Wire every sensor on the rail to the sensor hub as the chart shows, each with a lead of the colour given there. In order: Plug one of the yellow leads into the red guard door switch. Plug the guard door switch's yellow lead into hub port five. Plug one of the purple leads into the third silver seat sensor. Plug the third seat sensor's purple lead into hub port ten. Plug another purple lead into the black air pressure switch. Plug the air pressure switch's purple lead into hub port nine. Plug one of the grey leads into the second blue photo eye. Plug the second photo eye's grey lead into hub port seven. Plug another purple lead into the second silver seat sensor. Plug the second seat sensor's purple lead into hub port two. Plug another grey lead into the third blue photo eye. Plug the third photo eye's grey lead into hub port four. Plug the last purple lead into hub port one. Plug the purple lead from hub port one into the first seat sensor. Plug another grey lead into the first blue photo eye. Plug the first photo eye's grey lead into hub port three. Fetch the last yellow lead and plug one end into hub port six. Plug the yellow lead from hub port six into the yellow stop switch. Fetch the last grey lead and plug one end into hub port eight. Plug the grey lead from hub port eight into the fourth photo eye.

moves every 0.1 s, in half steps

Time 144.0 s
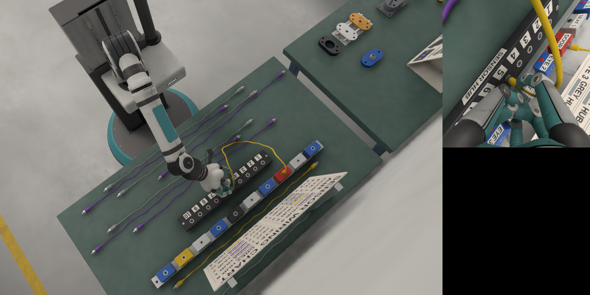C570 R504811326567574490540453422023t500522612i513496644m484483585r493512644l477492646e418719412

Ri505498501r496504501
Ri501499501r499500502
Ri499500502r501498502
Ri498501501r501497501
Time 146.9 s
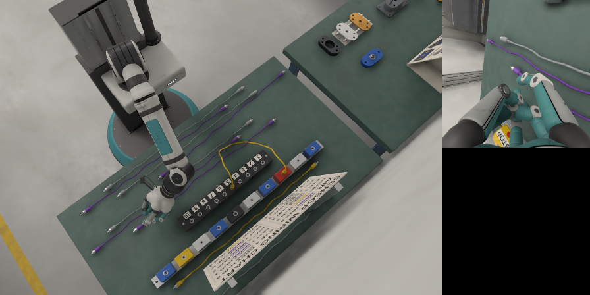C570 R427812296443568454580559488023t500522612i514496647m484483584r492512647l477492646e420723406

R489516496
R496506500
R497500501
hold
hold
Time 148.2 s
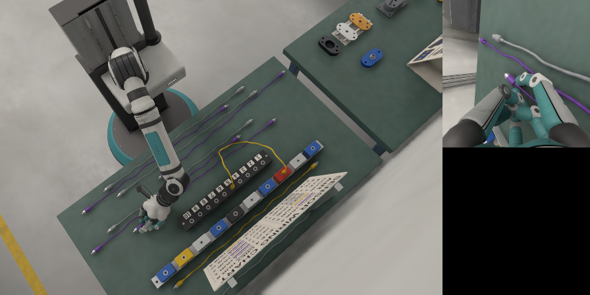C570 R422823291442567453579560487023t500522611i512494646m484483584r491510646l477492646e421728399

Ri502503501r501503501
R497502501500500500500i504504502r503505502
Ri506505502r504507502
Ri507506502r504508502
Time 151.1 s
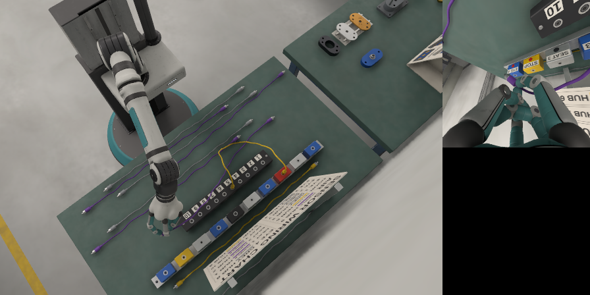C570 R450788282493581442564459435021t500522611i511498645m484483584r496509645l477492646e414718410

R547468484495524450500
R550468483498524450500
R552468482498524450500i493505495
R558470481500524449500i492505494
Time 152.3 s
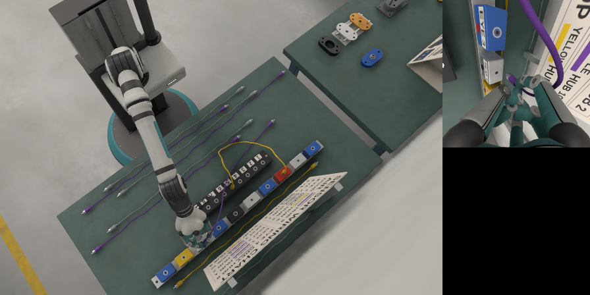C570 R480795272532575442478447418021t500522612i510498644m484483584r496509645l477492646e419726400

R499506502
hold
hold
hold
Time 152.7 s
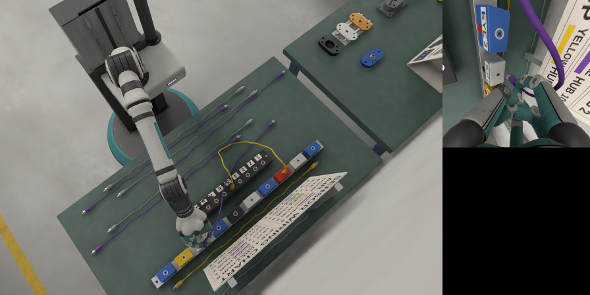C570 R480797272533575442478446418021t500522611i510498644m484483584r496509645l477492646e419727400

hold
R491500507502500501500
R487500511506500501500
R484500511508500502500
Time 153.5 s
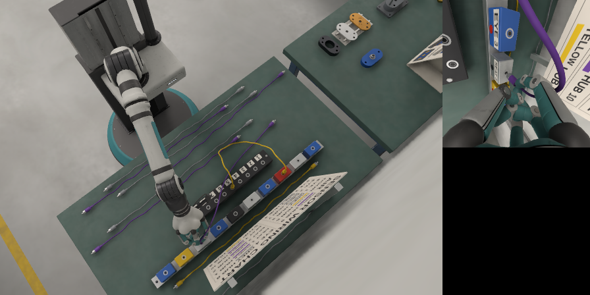C570 R477798275532578446479451416021t500522611i510498644m484483584r496509645l477492646e418726400

R499506502
R498508503
R498508503
R498510503
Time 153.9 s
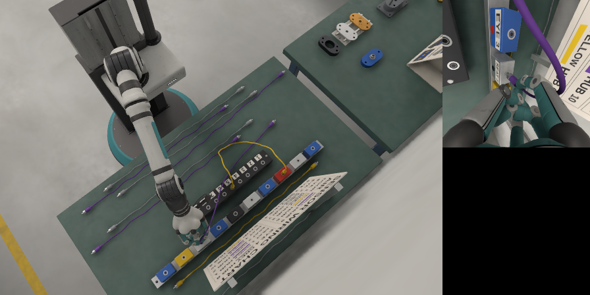C570 R477799275532578446478451416021t500522611i510499644m484483584r497510645l477492646e418726400

R498512503
R498514503
R496516502
R496518502i491502495
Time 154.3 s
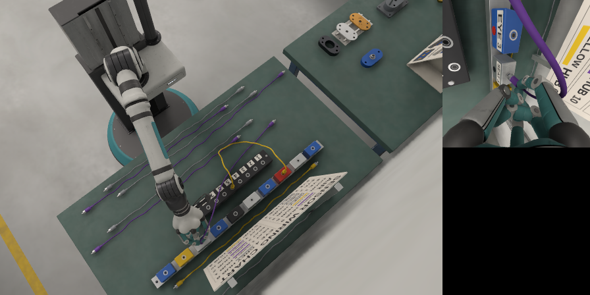C570 R477800275532578446478450416022t500522611i511502644m484483584r498511645l477492646e418726400

R495520504i491500495
R497522505i490499495
R495524504i490498495
R496526502
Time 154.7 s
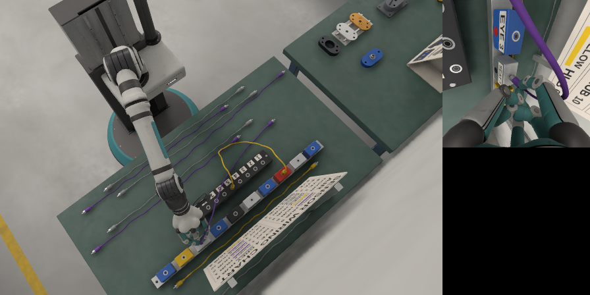C570 R476801276532577445478450416023t500522611i512503644m484483584r498513646l477492646e418726400

R496528502
R498532503
R498532503
R496532502
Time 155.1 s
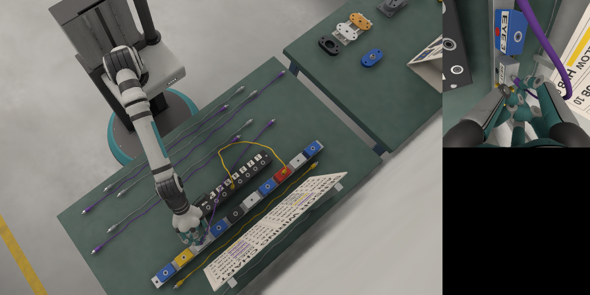C570 R476802276532577444478449417025t500522611i514503644m484483583r500516646l477492646e418725401

hold
hold
R500524500
R503512495
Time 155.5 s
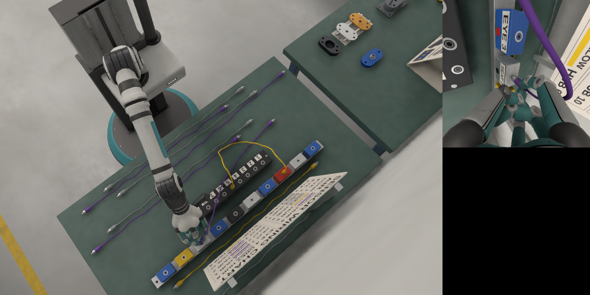C570 R476802276532576444478449417025t500522611i514503644m484483583r500516646l477492646e418725401

R503498490
R502498492i489500495
hold
hold
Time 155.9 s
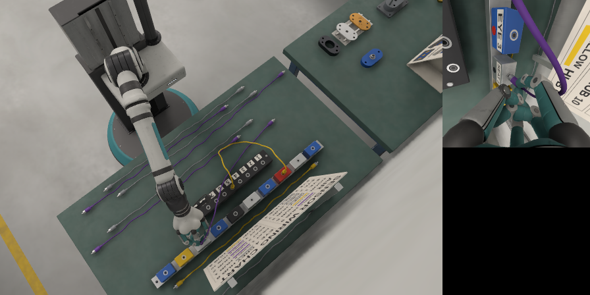C570 R477801275532578446478450416022t500522611i511498644m484482583r497511646l477492646e418726400

hold
R498502499
R498500499
R497500501
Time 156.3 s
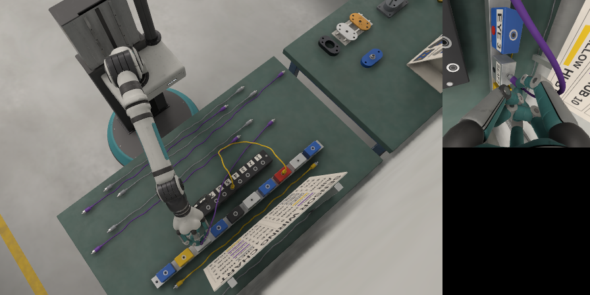C570 R477801275532578446479451416022t500522611i510498644m484483583r496510645l477492646e418726400

R497500501
hold
hold
R497496501
R499490502
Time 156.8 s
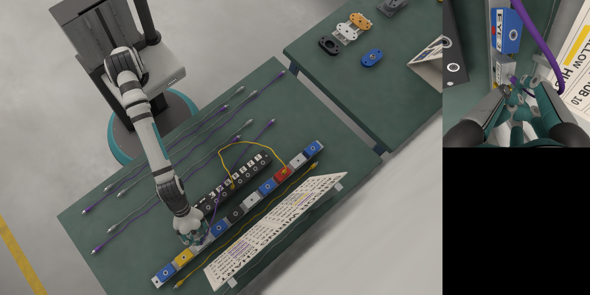C570 R477801275532578446479451416022t500522611i510498644m484482583r496510645l477492646e418726400

R499486502i494503496r506495496
R499484502
R497482501
R497484501
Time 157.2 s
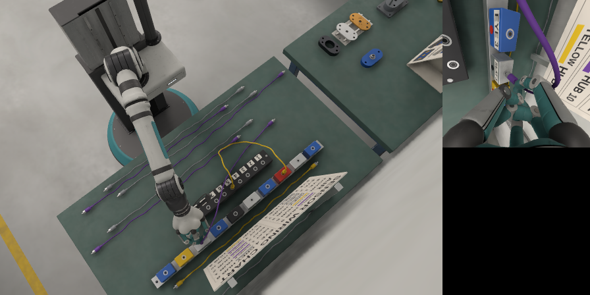C570 R477798275532578446479451416019t500522611i507499642m484483583r498507644l477492646e418726400

R497490501
R499496502
hold
hold
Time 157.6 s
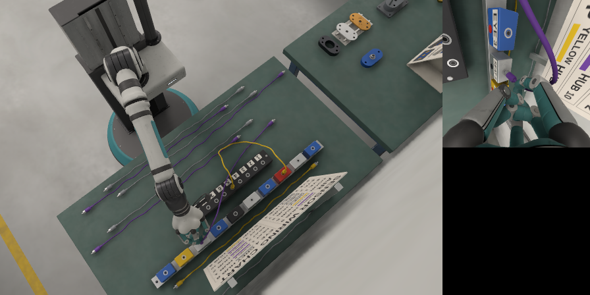C570 R477797275532578446479451416019t500522611i507499642m484482583r498507644l477492646e418726400

hold
Ri506497504r493505503
hold
hold
hold
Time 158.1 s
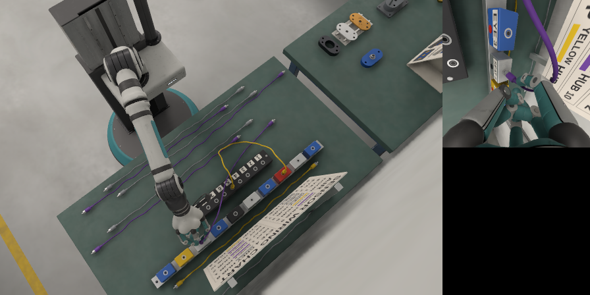C570 R477797275532578446479451416023t500522611i512496646m484483583r492511646l477492646e418726400

hold
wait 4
R501504498
R500510496499500502500
R501514494
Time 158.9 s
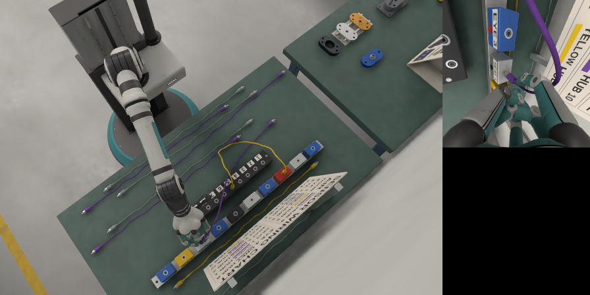C570 R477798275531578446479451416024t500522610i513496646m484483583r491512647l477492646e418726400

R503512495499500502500
R502506497
R500500500
hold
hold
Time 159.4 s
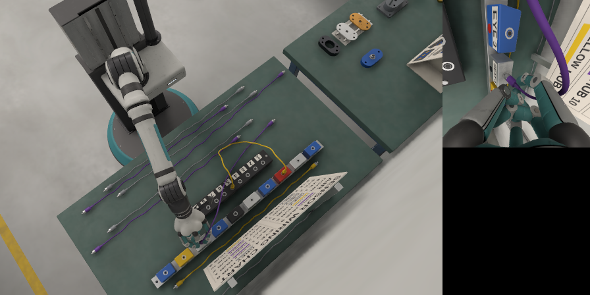C570 R478800273530578446479450416024t500523611i513496646m484482583r491512647l477492646e419727399

hold
Ri486504492r508488492
hold
Ri487504491r508489491
Ri487505491r510490491
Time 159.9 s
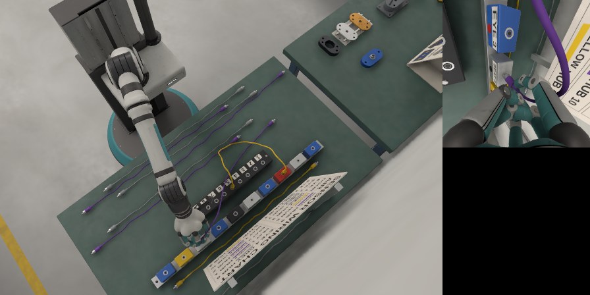C570 R478800273530578446479450416020t500523610i507496643m484483583r493506644l477492646e419727399

Ri488506491
hold
Rr510492492
hold
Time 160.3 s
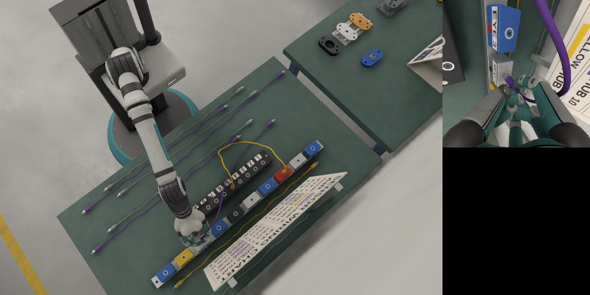C570 R478800273530578446479450416020t500523611i507496643m484482583r493505643l477492646e419727399

hold
Ri507498500r497506500
hold
Rr496506500
Ri507498502r495506502
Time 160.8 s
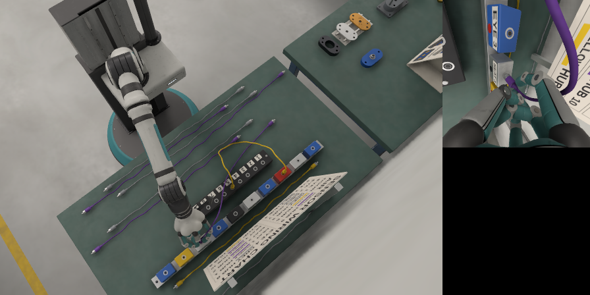C570 R478800273530578446479450416024t500523610i513494643m484482583r490511643l477492646e419727399

Ri503500503r499502503
Ri499502501r502499501
Ri497502501r503497501
Ri498501501r502499501
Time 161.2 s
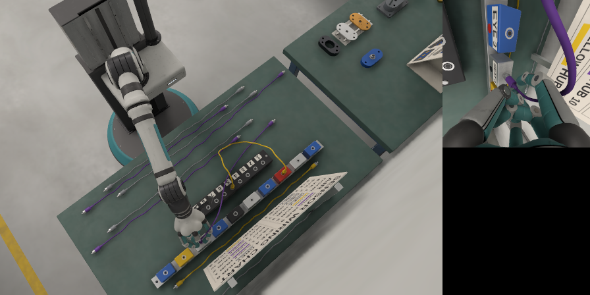C570 R478800273530578446479450416024t500523611i514495645m484482583r491511645l477492646e419727399

hold
Ri500500501
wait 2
R497498505495500497500
R495500509489500496500
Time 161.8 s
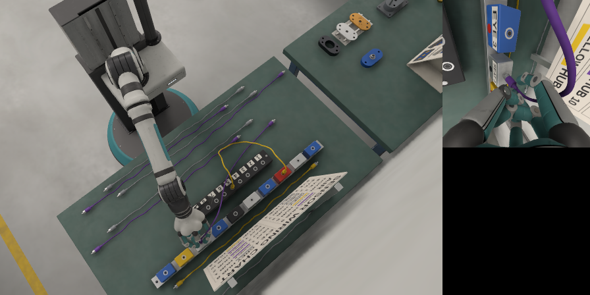C570 R478800273531578445479450416024t500523610i514495646m484482583r491512646l477492646e419727399

R492500509485498493500
R493500508488498493500
R494500506493500496500
hold
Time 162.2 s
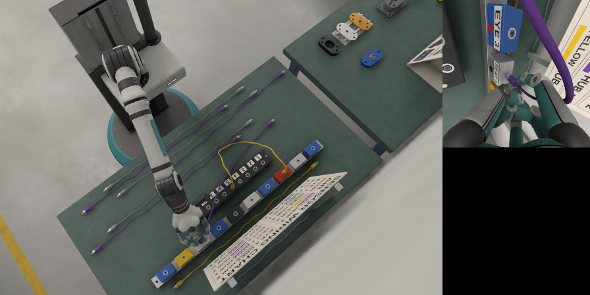C570 R477800275534571439477443421025t500523611i514495646m484482582r491512646l477492646e417724403

hold
hold
hold
R499496502
R500496500498502499500
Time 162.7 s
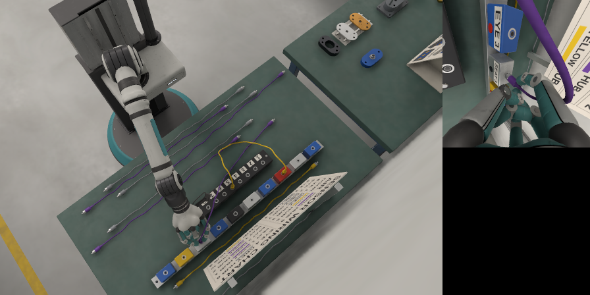C570 R477800275534571438477443421025t500523610i514495646m484482583r491512646l477492646e417724403

hold
hold
R499498502
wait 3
Ri493503499r504494499
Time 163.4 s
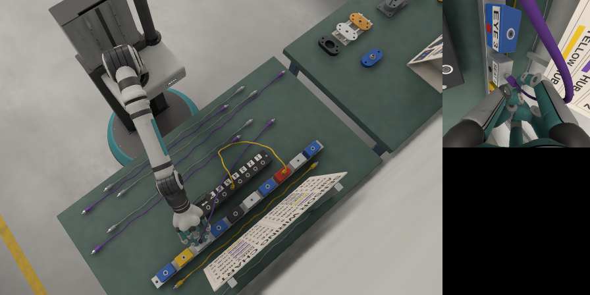C570 R477800275534571438476442422024t500523610i514495646m484482583r491512646l477492646e417724403

Ri487505492r508489492
Ri487505492r508489492
Ri487504491r509489491
Ri487505491r510490491
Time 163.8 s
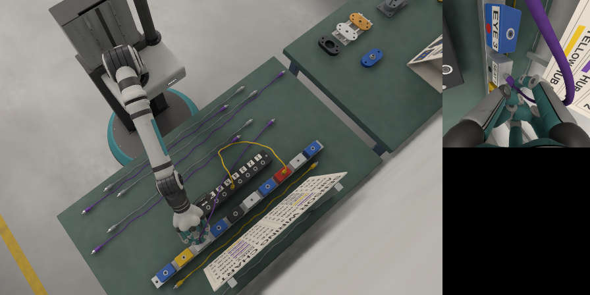C570 R477800275534570438476442422021t500523611i508496644m484482583r494506644l477492646e417724403

Ri488506491r511491491
hold
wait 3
R497500501
R498500499
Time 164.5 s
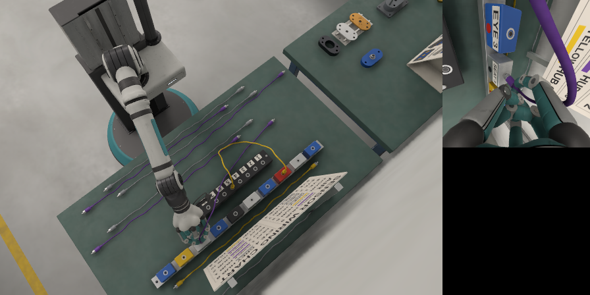C570 R477800275534570438476442422020t500523610i508496644m484482583r494506644l477492646e417724403

R497504501
R498510503
R498512503
R498516503
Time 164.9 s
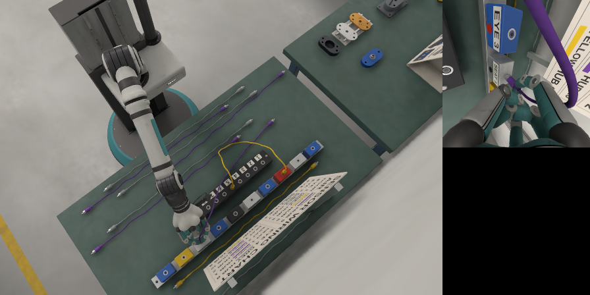C570 R477801275534570437476442422021t500523611i510498644m484482582r496507643l477492646e417724403

R496520502
R496522502
R498526503
R498528503i485502491
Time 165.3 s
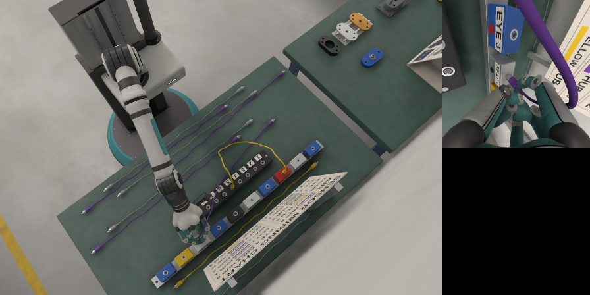C570 R477801275535569437476441423022t500523610i511501644m484482583r498510643l477492646e417724403

R498532503
R496536502
R498538503
R499540502
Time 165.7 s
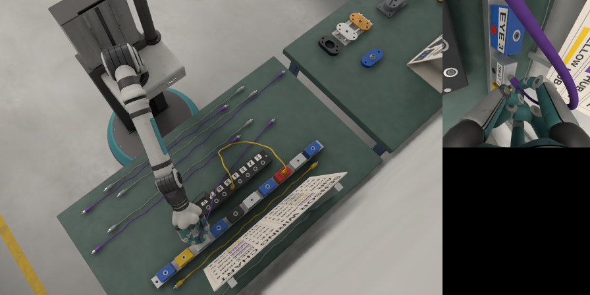C570 R476802276535568436475441423023t500523611i513503644m484482582r499512643l477492646e417723403

R500540500
hold
hold
R501534498
R504518493
